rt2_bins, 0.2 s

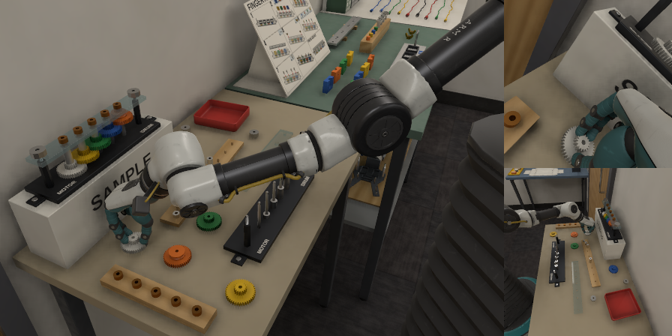R 660 -320 22, 5 -1 -100, 84 -54 4, 20, tips 15 22 124, 24 55 126, 6 58 125, -10 40 66, -21 39 59. Base. Camera 605 302 608, -23 -77 -59, -96 28 0

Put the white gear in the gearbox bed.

0 128 128 129 128 128 128 178 128 124 128 128 131 128 128 131 128 128 128 129 128 128 128 128 128 128
